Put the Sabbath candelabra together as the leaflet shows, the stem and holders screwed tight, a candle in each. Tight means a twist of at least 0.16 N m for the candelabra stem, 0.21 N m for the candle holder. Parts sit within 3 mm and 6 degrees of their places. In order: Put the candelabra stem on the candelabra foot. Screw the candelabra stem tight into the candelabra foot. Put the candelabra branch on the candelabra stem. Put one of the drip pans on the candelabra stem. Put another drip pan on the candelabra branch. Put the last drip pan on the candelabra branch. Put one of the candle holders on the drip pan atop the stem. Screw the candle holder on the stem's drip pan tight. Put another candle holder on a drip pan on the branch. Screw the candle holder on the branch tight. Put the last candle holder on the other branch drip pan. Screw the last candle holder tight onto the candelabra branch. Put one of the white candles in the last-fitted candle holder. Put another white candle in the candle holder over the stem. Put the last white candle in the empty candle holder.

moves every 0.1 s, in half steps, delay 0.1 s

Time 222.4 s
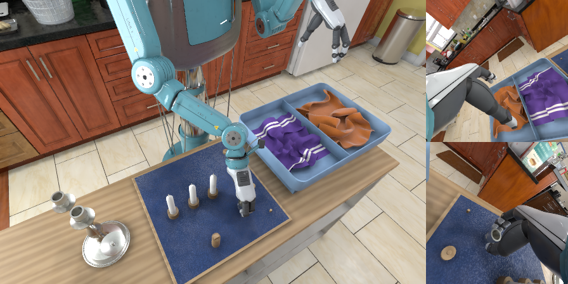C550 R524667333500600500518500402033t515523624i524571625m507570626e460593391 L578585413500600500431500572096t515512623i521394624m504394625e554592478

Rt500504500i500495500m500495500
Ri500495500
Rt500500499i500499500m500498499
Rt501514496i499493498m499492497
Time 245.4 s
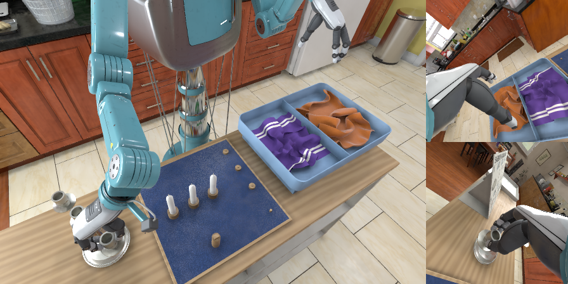C550 R443632294500600500410500457026t517526625i525566626m506568625e439581371 L578585413500600500431500572096t515512623i521394624m504394625e554592477

R500500502500392500500t498493499i499508499m500504500
R500500500500390500500t499496500i499505500
R500500500500392498500i500501500
R498498498502392498500
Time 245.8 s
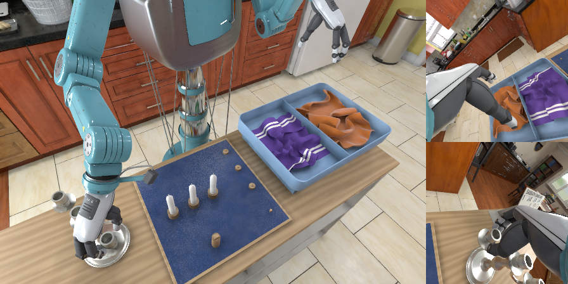C550 R443632294499600500466500406038t515520624i524574625m506573625e416584380 L578585413500600500431500572096t515512623i521394624m504394625e554592477

R498498498502396498500i500499500
R498498498500402498500
R498500498500410498500t500506500i500495500m500495500
R496498496500418498500t500511500i500490500m500489500e488452467
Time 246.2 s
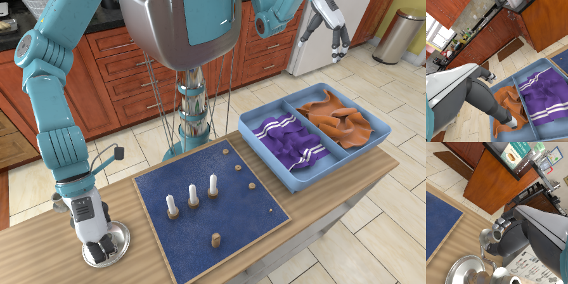C550 R443632295499600501539501408037t516521624i524573625m506573625e400574379 L578585413500600500431500572096t515512623i521394624m504394625e554592477

R496496494500422498500t500505499i500498499m500498499
R496498494500420498500t501516495i499493498m500493497
R498500498500418498500t503528489i498487496m499488494
R502498498500436498500t504534484i498482494m499483493
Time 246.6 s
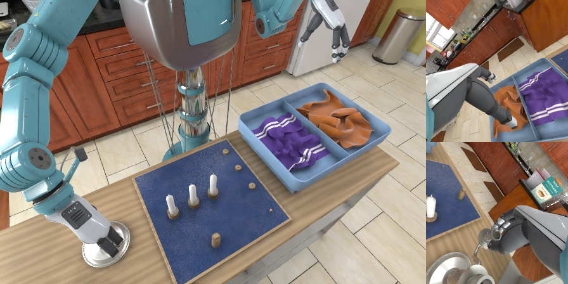C550 R442632294499600501583501445022t516531623i524568625m506567624e402568373 L578585413500600500431500572096t515512623i521394624m504394625e554592477

R502496500500496500500t503532486i498482494
R502498500500554502500t503534484i497480493m500483493
R502498504500582502500e441510548
R504498504498586500500e469532550
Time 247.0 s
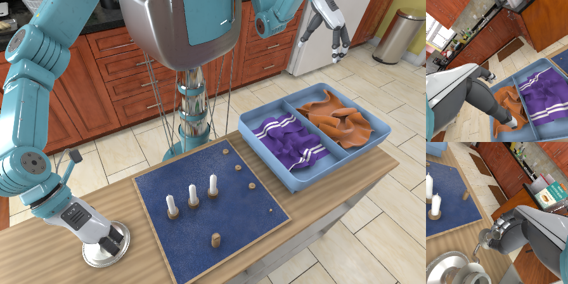C550 R442632294499600501579502439019t516532623i525566624m506566624e404568371 L578585413500600500431500572096t515512623i521394624m504394625e554592477

R504500502498586498500e495548546
R502500502498590500500
R502498500498594500500
R502500500498600500500
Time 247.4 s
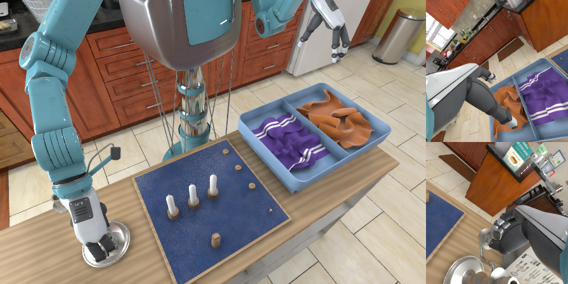C550 R443632294500600501527501404019t515532623i524566625m506566624e401576380 L578585413500600500431500572096t515512623i521394624m504394625e554592478

R500500500498606500500
R500500500500610502500
R502500498500610502500
R500500498500610502500
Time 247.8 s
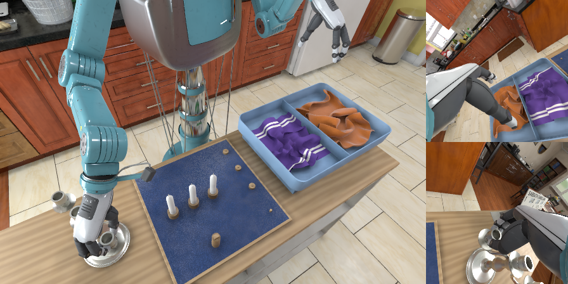C550 R443632294501600500453501412019t515532623i524566625m507566624e417586381 L578585413500600500431500572096t515512623i521394624m504394625e554592478

R500500500500608502500t504529488i497484495m499486494
R500498500500602502500t501512496i499494498m500494498
R498498498500594502500t499500500i500501500m500501500
R498498500t500499500i500501500
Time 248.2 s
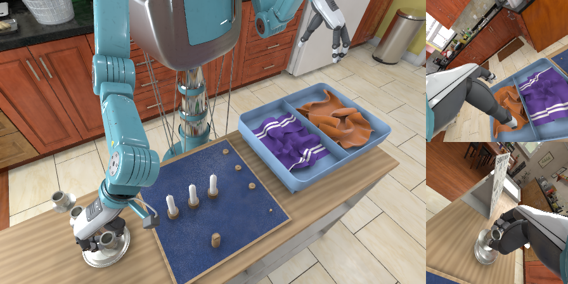C550 R444632294501600500408501461020t516531623i524566625m506566624e440583373 L578585413500600500431500572096t515512623i521394624m504394625e554592478

R500498502500480502500t500499500i500502500m500502500
R498500502500428502500t501499500i500502500m500502500
R498500502500404500500t500495500i500505500m500506500e401548554
R498500502500394500500t500492500i500506500
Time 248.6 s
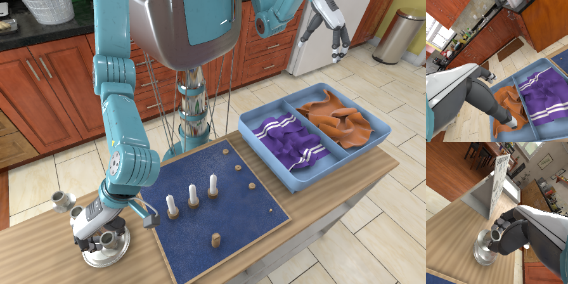C550 R443632294500600500408500460026t515528624i525568625m507568624e440583373 L578585413500600500431500572096t515512623i521394624m504394625e554592477

R500500502500390500500t500492500i499503500m500503500
R500500500502390498500t500496501m500501501
R500500500502390498500t500499501i499499501
R500500500500390498500
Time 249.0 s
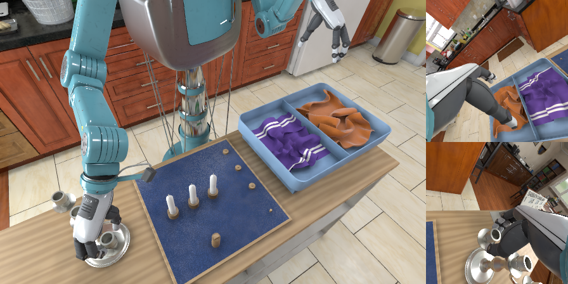C550 R443632294499600501471501404038t515519624i524573625m507573625e418586382 L578585413500600500431500572096t515512623i521394624m504394625e554592478

R500498500500394498500t500501500
R500498498500400498500t500503500i500498500m500498500
R500498498500406498500t500507500i500494500m500492500
R498496498500412498500t500508500
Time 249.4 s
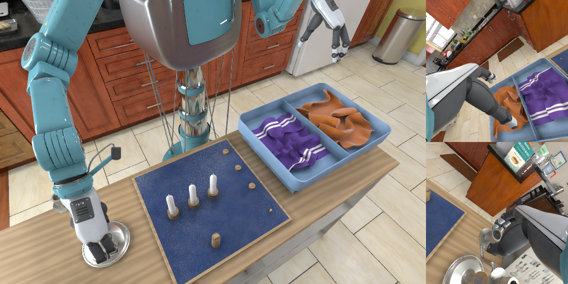C550 R443633295498600501536501407037t515521625i524572626m507573625e402576380 L578585413500600500431500572096t515512623i521394624m504394625e554592478

R498496496500416498500t500505500i500494500
R500498496502414498500t500505500i500499500m500500499
R500498500502414498500t500503499i500496499m500497499
R502498502500442498500t501517494i499489497m499490496
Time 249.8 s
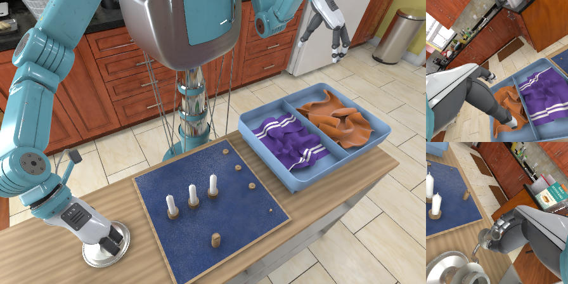C550 R442632294499600501584502446025t515528625i524568626m506567626e406570372 L578585413500600500431500572096t515512623i521394624m504394625e554592478

R502498502498476498500t503531487i498482494m499483493
Rt505539481i497480492m499481491
Rt504536483i497482493m500483492
R500498500500504502500t505538481i497481492m500480491
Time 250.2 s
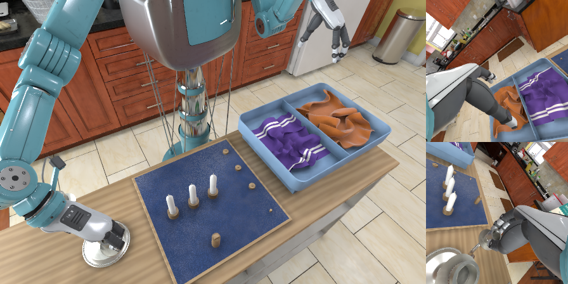C550 R443632294500600500595500470019t515530624i524564625m506565625e413568366 L578585413500600500431500572096t515512623i521394624m504394625e554592478

R500498498500534502500t505537482i497481493m500481491
R498498500500568502500t504535483i497482493m499482492
R500498504500586500500t504532486i496485495m498484493e439526558
R502498502500590498500t503527489i496487496m498486494e476548560
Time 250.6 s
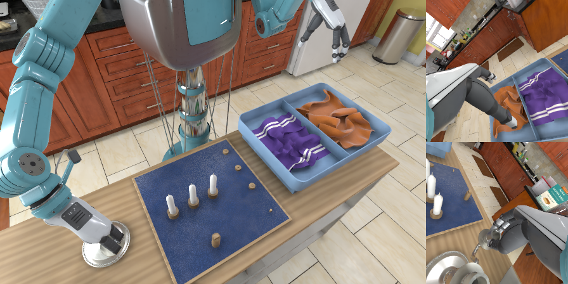C550 R443632294499600501581501441019t515531624i525564625m507565625e406570371 L578585413500600500431500572096t515512623i521394624m504394625e554592478

R502498502500594500500t503525490i497488496e507562556
R500498500498600500500t503524491m500487495
R500500500498604500500t503523492
R500500500498608502500i498488496m501488495
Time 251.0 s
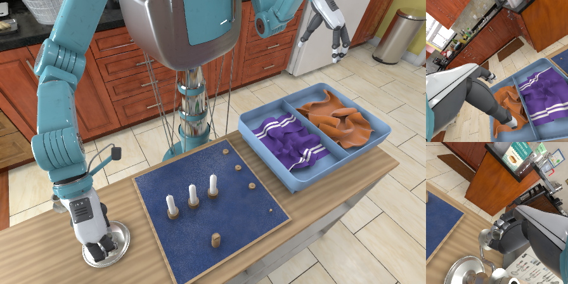C550 R443632294500600501525501403019t515531624i524565625m505565625e405580382 L578585413500600500431500572096t515512623i521394624m504394625e554592478

R500500500500610502500
R500500500500610502500
R500500500500608502500t503526490i497487496m499487495
R500500500500608502500t503527489i497486495m499486494
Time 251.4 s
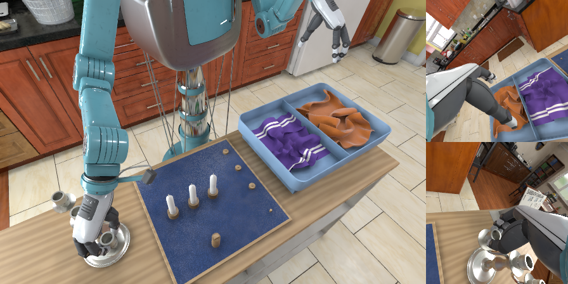C550 R443632294501600500449501414020t516530624i525565625m507565625e422589383 L578585413500600500431500572096t515512623i521394624m504394625e554592478

R500500500500608502500t502520493i498490497m500490496
R500500502500602502500t500506498i500497499m501498499
R500500500500592502500t499500500i500501500m501501500
R502500502500538502500t500499500i500502500m500502500
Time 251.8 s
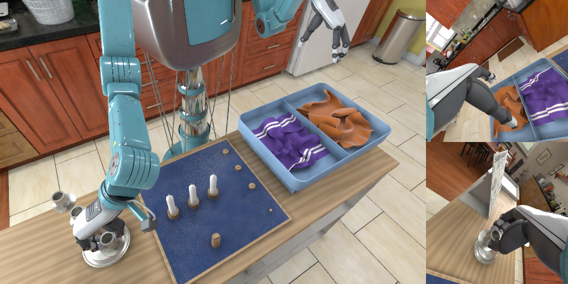C550 R444632294501600500404501473021t516529624i525565625m507565625e444583373 L578585413500600500431500572096t515512623i521394624m504394625e554592478

R500498502500466502500t500499500i500502500m500502500
R498500502500418500500t500498500i500502500m500502500
R498500502500400500500t500493500i500506500m500506500e407554558
R498500500500394500500t499492500i499506500m500507500
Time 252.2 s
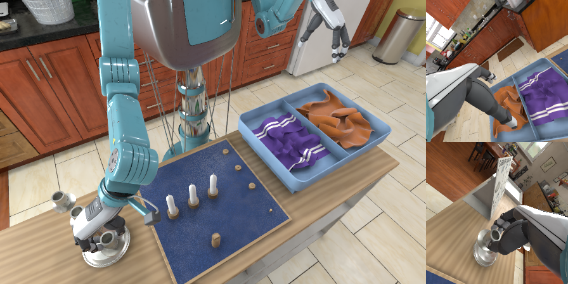C550 R443632294500600500410500457026t516527624i525567625m507567625e442585375 L578585413500600500431500572096t515512623i521394624m504394625e554592478

R500500498500392500500t500494500i499504500m500504500
R498498498500392498500t500498500
R500498500500390498500
R500498500500392498500
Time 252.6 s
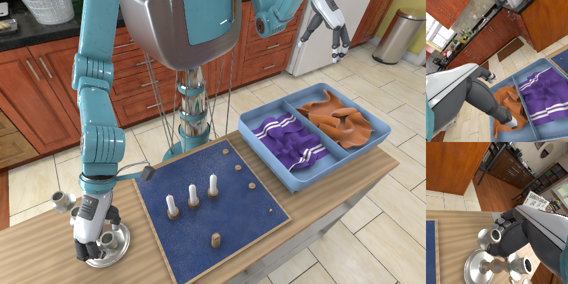C550 R443632294499600500466500406038t515520624i524573625m507573625e421589384 L578585413500600500431500572096t515512623i521394624m504394625e554592478

R500500500500394498500
R498500500502398498500t500504500i500497500m500497500
R498498498502402498500t500510500i500491500m500491500
R498498496500408498500t500506500i499498500m500498500
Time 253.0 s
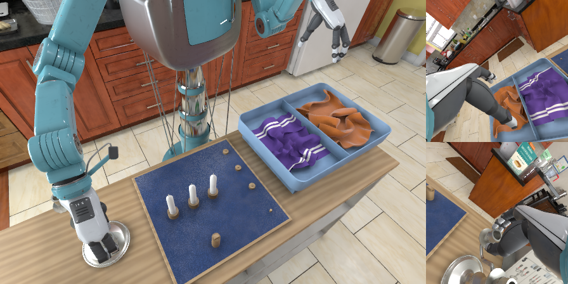C550 R443633295498600501549502413034t515522624i524571625m507571625e405580382 L578585413500600500431500572096t515512623i521394624m504394625e554592478

R498498496500410498500t501519495i499492498m499492497
R498498498502410498500t503529488i498487495m499487494
R500496498500444498500t504535484i498482494m499483493
R502496498498512498500t503532485
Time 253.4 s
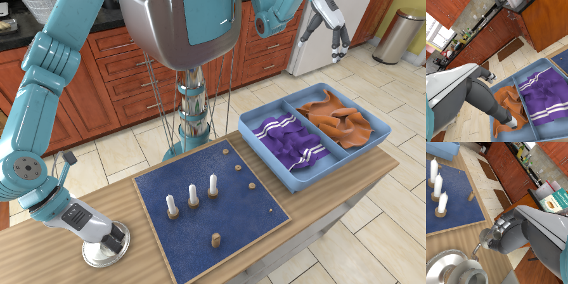C550 R442633294499600501591501459020t517532623i524567624m506567624e410571371 L578585413500600500431500572096t515512623i521394624m504394625e554592478

R504496500498566500500t503534484i498480494m500482493e461534551
R504494500498590500500t503535483m500482493e478558567
R502496500498598500500e502562562
R500496500498602500500m499481492
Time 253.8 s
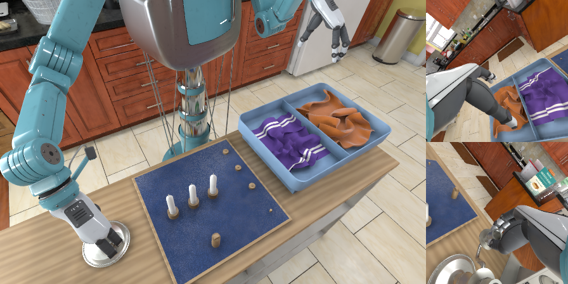C550 R443633294499600501570501429019t515532623i525565625m507567624e407577378 L578585413500600500431500572096t515512623i521394624m504394625e554592478

R500496500498606500500
R500496500498610500500t506533484i496484494m498482492
R500496500498610502500t506532485
R498496500498610502500t506531486m499482493
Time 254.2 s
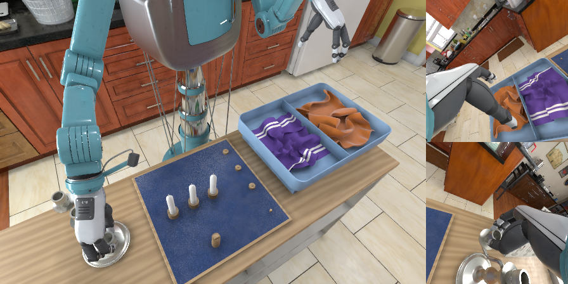C550 R444633294501600501492501400019t515532623i524565625m506567625e415588385 L578585413500600500431500572096t515512623i521394624m504394625e554592478

R498498500498610502500t505532485
R498498500498610502500t504533484m500482492
R498498500500610504500t503529488i498485495m499485494
R498496502500602504500t501513496i499494498m499494498
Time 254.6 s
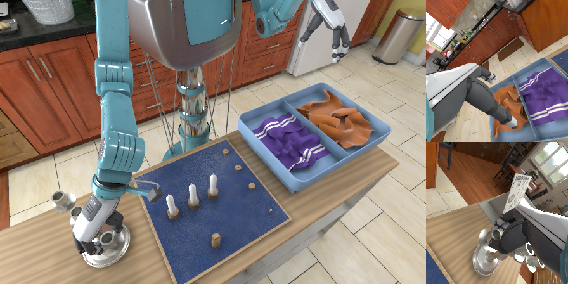C550 R444633294501600500430501428020t517531623i524565625m507566625e436590381 L578585413500600500431500572096t515512623i521394624m504394625e554592478

R498496502500594502500t499500500i500501500m500501500
R498496502500562502500t500499500
R498498502500494502500t500499500i500502500m500502500
R498498502500436502500t500499500i500502500m500502500
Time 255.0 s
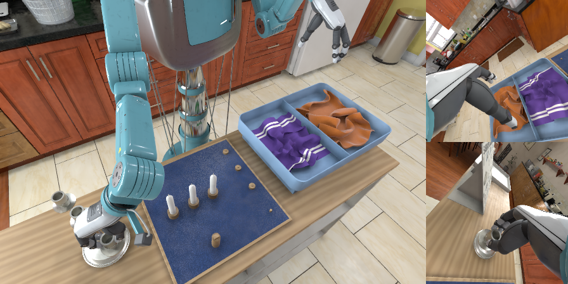C550 R444632294500600500401500483024t517529624i524567625m506568625e451578370 L578585413500600500431500572096t515512623i521394624m504394625e554592478

R498500502500406500500t499496499i500504500m500504500
R498500500500394500500t498492500i500506500m500505500
R498500500500390500500m500503500
R498498500500390500500t499496500i500502500
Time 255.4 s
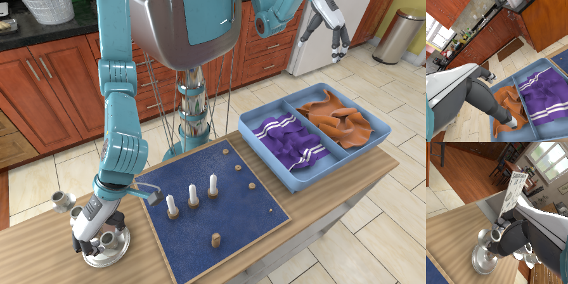C550 R443632294500600501434500425034t516523624i524572625m506572625e439589381 L578585413500600500431500572096t515512623i521394624m504394625e554592478

R500498500500390498500t499499500i500499500
R500498498500390498500
R498498498500390498500
R498500498500392498500t500501500i500499500m500498500
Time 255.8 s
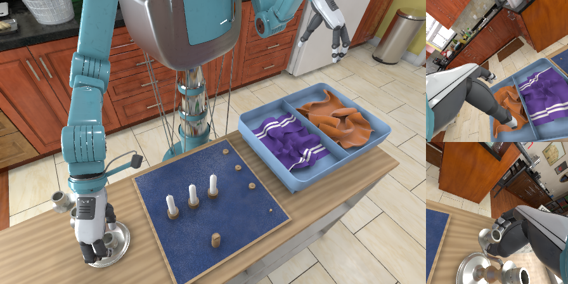C550 R443632294499600501507501400037t515521624i524573625m506573625e419590386 L578585413500600500431500572096t515512623i521394624m504394625e554592478

R498498498500394496500t500507500i500493500m500493500
R498496498500396496500t500506500i500495500m500495500
R500496496500400498500t501513498i499494499m500495499
R500498496500406498500t502525492i498488496m500489495
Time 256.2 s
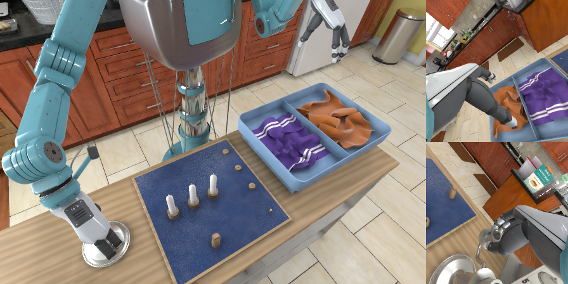C550 R443632294499600501574501433027t515526624i524568625m506568625e408579379 L578585413500600500431500572096t515512623i521394624m504394625e554592478

R500498498500426498500t504536484i497482494m499483492
R500496500498460498500
Rt503534484i498481494m499482493
Rt503534484m500482493
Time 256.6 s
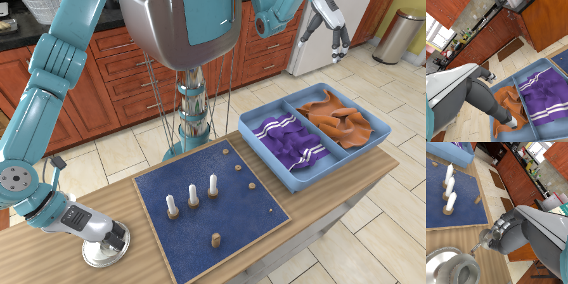C550 R443633294500600500595500469019t516531623i523566624m505566624e415570367 L578585413500600500431500572096t515512623i521394624m504394625e554592478

R502496498
hold
hold
R500498500500534500500
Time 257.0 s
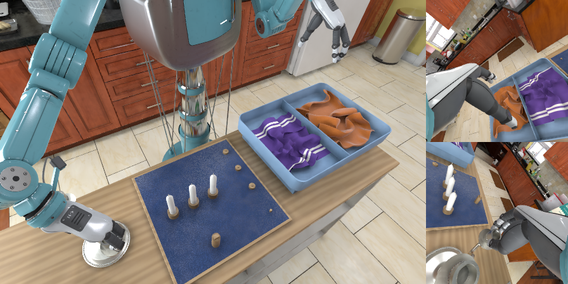C550 R443632294499600500595500470019t516531623i525564625m506565624e416570367 L578585413500600500431500572096t515512623i521394624m504394625e554592478

R502496504500570500500e452550565
R502496506500588498500t503533484i496484494m500484493e465562576
R502496504500596498500t504532485e488558567
R502496502500602500500t505530487i497486495m500484493
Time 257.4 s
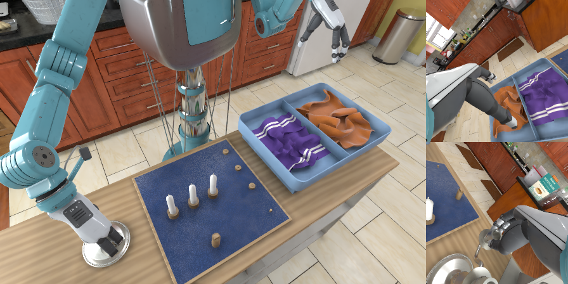C550 R443632294500600501570500428019t513531623i524564625m506566625e409578377 L578585413500600500431500572096t515512623i521394624m504394625e554592478

R502496502500606500500m499484493e537552544
R500498502498608500500t506529487
R500498500498610502500t506529488
R500498500500610502500
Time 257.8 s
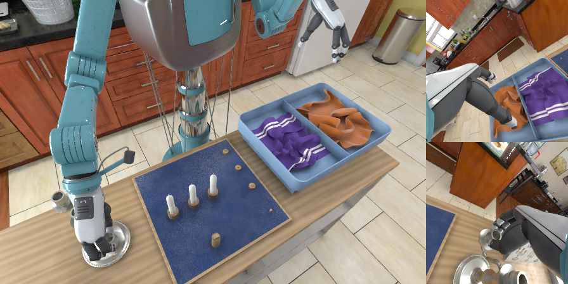C550 R443632295501600500500500400019t514531623i525565625m506566625e416589387 L578585413500600500431500572096t515512623i521394624m504394625e554592477

R500498500502610502500
R498498500502610502500t505530487i497485495
R500498500500608502500
R500496502500604502500t502518494i498491498m500491497
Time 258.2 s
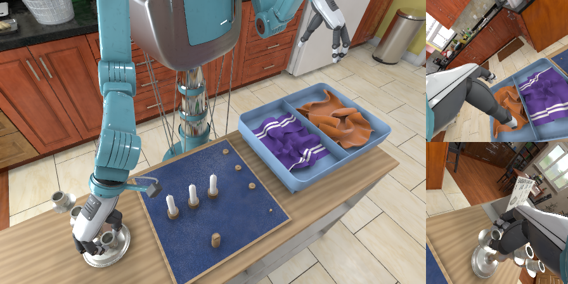C550 R444632294501600500429501430019t515531623i525564625m506565625e437591383 L578585413500600500431500572096t515512623i521394624m504394625e554592477

R500496502500598502500t500502500i500499500m500499500
R500498502502580502500t499499500i500501500m500501500
R498498502500516502500t499499500i500501500m500502500
R498498502500448502500t500499499i499502499m500502499
